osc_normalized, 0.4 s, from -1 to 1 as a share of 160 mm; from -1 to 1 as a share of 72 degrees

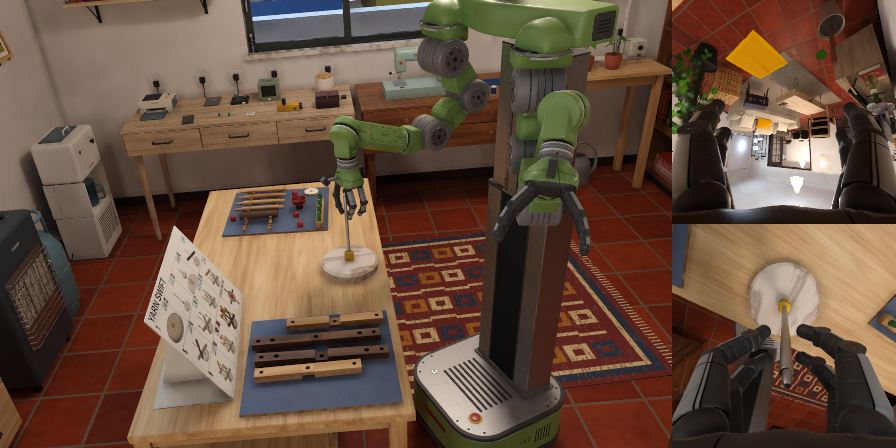R 432 -159 199, 0 0 -100, 12 -99 0, 28, tips 19 -22 147, 18 22 147, -18 22 146, -18 -22 147. L 393 576 469, 54 47 -70, -65 76 0, 126, tips 18 74 147, 18 -74 147, -18 -74 147, -18 74 147. Base. Camera 1060 1239 1032, -33 -80 -50, -91 42 -7

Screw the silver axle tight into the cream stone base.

[-0.005, -0.001, -0.008, 0.000, 0.000, 0.000, 0.56, 0.000, 0.000, 0.000, 0.000, 0.000, 0.000, 0.000, 0.000, 0.000, 0.000, 0.000, 0.000, 0.000, 0.000, 0.000, 0.000, 0.000, 0.000, -1.00, 0.000, 0.000, 0.000, 0.000, 0.000, 0.000, 0.000, 0.000, 0.000, 0.000, 0.000, 0.000, 0.000, 0.000, 0.000]
